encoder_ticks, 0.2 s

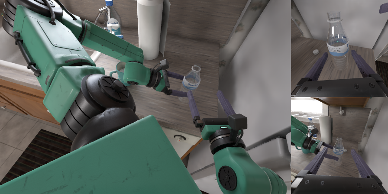R joints 7 8 -42 120 -145 41 -20, 361 202 191, 46 87 -17, 89 -46 0, 80. L joints 46 113 -86 120 -131 -19 29, 402 313 88, 85 -34 -41, -37 -93 0, 80. Torso joints 830. Camera 86 66 542, 26 50 -82, 89 -46 0
2125,2143,1570,3413,397,2516,1823,80,2572,3336,1067,3418,561,1831,2380,80,830

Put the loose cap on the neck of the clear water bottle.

2144,2118,1548,3342,395,2475,1808,80,2531,3429,1060,3448,543,1758,2411,80,830
